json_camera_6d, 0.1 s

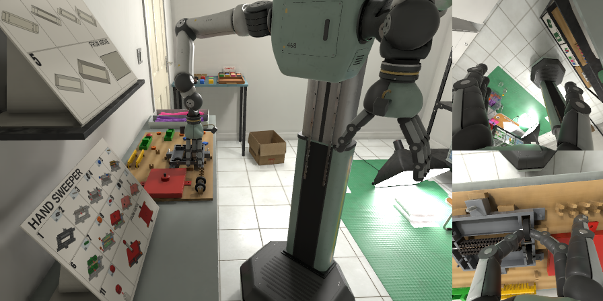R -132 21 1260, 0 92 38, 4 38 -92, 7, tips 0 -14 145, 23 84 143, 0 10 146, -23 85 142. L 295 11 570, 0 91 41, -72 -29 63, 126, tips 0 76 145, 23 -74 147, 0 -74 147, -23 -74 147. Base. Camera 1400, 0 -91 -41
{"right": {"position": [-0.132, 0.021, 1.260], "rotation": [0.999, -0.012, 0.038, 0.039, 0.381, -0.924], "gripper": 0.007, "thumb": [0.000, -0.014, 0.145], "index": [0.023, 0.084, 0.143], "middle": [0.000, 0.010, 0.146], "ring": [-0.023, 0.085, 0.142]}, "left": {"position": [0.295, 0.011, 0.570], "rotation": [-0.692, 0.295, -0.659, -0.722, -0.287, 0.630], "gripper": 0.126, "thumb": [0.000, 0.076, 0.145], "index": [0.023, -0.074, 0.147], "middle": [0.000, -0.074, 0.147], "ring": [-0.023, -0.074, 0.147]}, "base": [0.000, 0.000, 0.000]}

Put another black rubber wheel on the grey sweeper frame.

{"right": {"position": [-0.132, 0.024, 1.261], "rotation": [0.999, -0.011, 0.038, 0.039, 0.381, -0.924], "gripper": 0.000, "thumb": [0.000, -0.006, 0.142], "index": [0.023, 0.089, 0.140], "middle": [0.000, -0.002, 0.141], "ring": [-0.023, 0.085, 0.143]}, "left": {"position": [0.295, 0.011, 0.570], "rotation": [-0.692, 0.295, -0.659, -0.722, -0.287, 0.629], "gripper": 0.126, "thumb": [0.000, 0.076, 0.145], "index": [0.023, -0.074, 0.147], "middle": [0.000, -0.074, 0.147], "ring": [-0.023, -0.074, 0.147]}, "base": [0.000, 0.000, 0.000]}
